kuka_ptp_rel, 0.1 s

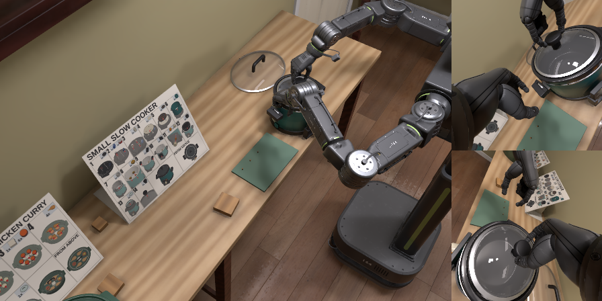R joints 100 -1 -90 71 90 -57 14, 529 186 211, 1 -1 -100, 49 87 0, 20, tips 13 16 105, 13 60 105, 5 37 58, -9 35 52, -18 34 46. L joints 83 79 -72 110 89 -64 7, 503 331 199, 0 -1 -100, -91 42 0, 22, tips 13 -15 105, 13 -63 105, 5 -36 62, -8 -34 55, -18 -33 50. Torso joints 732. Base. Camera 31 1332 1399, 36 -49 -80, -81 -59 0

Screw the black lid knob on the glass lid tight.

R: PTP_REL {A1 -0.02, A2 -0.03, A3 0.00, A4 -0.07, A5 0.02, A6 0.00, A7 -0.05}
R: GRIP(23.5)
R: SET_thumb({thumb_x 0.0, thumb_y -2.7, thumb_z 0.4})
R: SET_index({index_x -0.3, index_y 2.3, index_z 0.0})
L: PTP_REL {A1 -0.01, A2 -0.03, A3 -0.01, A4 -0.05, A5 0.00, A6 0.01, A7 -0.02}
